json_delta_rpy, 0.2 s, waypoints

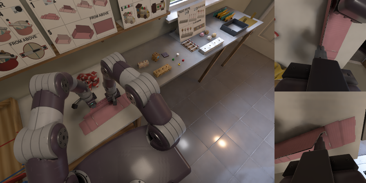R 465 -115 36, 0 0 -100, -2 -100 0, 0. L 479 33 90, 0 0 -100, -99 -15 0, 1. Base. Camera 1 -36 867, 46 -27 -84, -51 -86 0

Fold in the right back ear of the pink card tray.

{"right": {"position": {"x": 12.2, "y": 13.0, "z": 0.1}, "rotation": {"roll": 0.3, "pitch": 0.1, "yaw": 0.1}}, "left": {"position": {"x": -0.4, "y": 0.3, "z": -5.8}, "grip": 0.00}}
